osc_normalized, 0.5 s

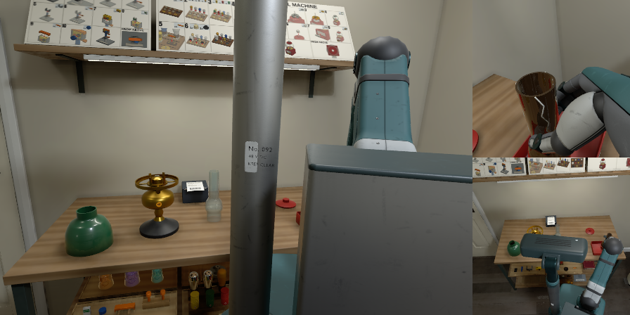R 675 -30 151, 56 48 -68, 62 -78 -3, 37, tips 15 17 125, 21 68 125, 4 69 126. Camera -349 129 504, 95 21 -23, 22 -97 2

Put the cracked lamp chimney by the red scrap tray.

[-0.001, 0.000, -0.037, 0.000, 0.000, 0.000, 0.54, 0.000, 0.000, 0.000, 0.000, 0.000, 0.000, 0.000, 0.000, 0.000]
